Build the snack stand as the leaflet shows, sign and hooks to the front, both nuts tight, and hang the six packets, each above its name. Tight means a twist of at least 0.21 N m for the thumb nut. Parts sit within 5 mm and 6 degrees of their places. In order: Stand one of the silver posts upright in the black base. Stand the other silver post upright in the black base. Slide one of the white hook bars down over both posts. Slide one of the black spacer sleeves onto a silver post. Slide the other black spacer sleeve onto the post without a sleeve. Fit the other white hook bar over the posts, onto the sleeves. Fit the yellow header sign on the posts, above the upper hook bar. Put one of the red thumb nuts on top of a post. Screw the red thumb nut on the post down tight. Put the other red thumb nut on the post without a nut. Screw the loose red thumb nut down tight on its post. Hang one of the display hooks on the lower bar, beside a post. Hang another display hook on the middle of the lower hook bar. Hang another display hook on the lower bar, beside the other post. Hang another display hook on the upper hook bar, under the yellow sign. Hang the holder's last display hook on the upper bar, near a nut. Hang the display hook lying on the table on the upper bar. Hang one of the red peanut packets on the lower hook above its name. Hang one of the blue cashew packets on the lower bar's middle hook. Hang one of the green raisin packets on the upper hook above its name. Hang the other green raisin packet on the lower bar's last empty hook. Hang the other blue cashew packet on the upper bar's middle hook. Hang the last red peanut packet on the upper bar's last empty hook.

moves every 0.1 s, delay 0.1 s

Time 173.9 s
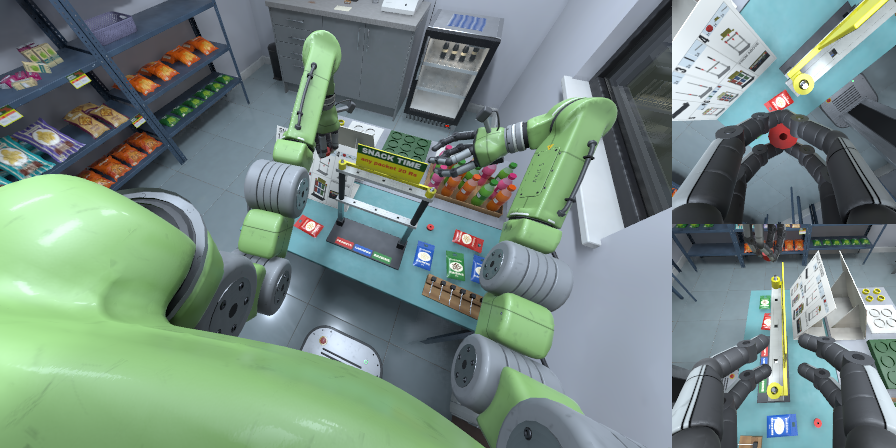C559 R570606359431564534544499590030t519477646i518523647m482523647r482477647e577593275 L495620385500600500538500408000t519501646i518494646m482493645r482507647e473581315

R510490492502500505500 L526500497500486499500e513500505
R510491493502500504500 L521501497500488500500e511503505
R508492495501499503500 L515503497500492500500
R506493496501499502500 L508504498501495499500
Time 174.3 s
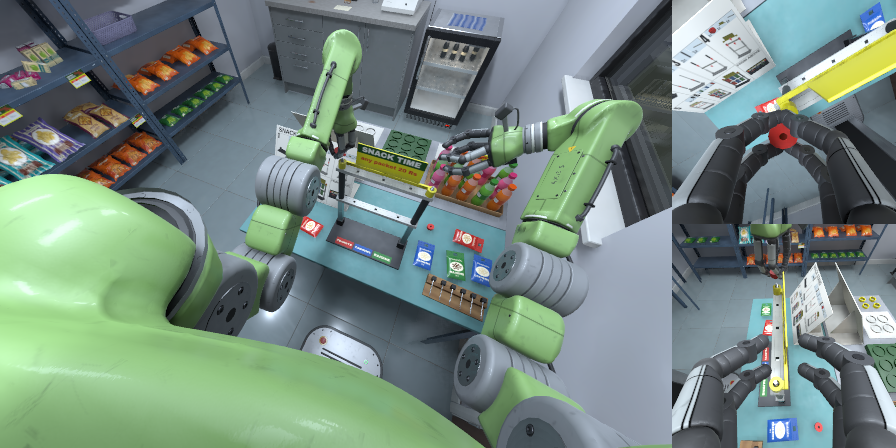C559 R574601357428559536544499590030t519477646i518523647m482523647r482477647e580591273 L505620384500600500554500416000t519501646i518494646m482493645r482507647e478580315

R503496497501500502500 L503506498
L500504498500499500500
hold
R499499498
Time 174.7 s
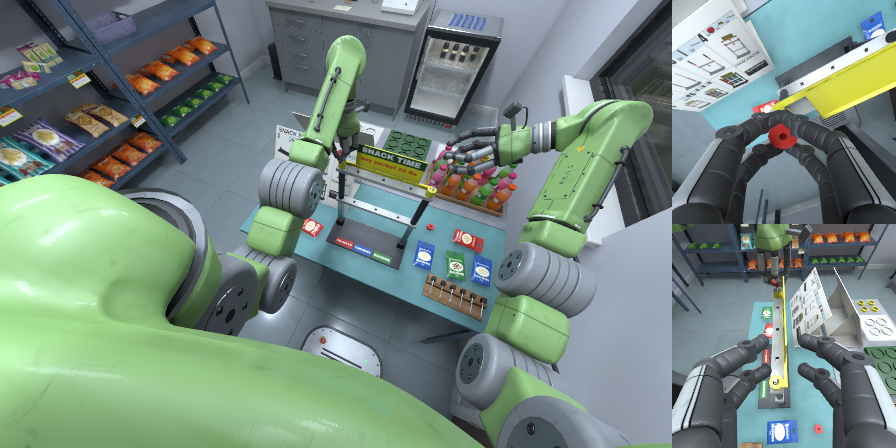C559 R576600356426557536544499590030t519477646i518523647m482523647r482477647e582590272 L507622384500600500557500418000t519501646i518494646m482493645r482507647e479581315

hold
L500499499
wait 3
L499500498
L500502499
L500502499
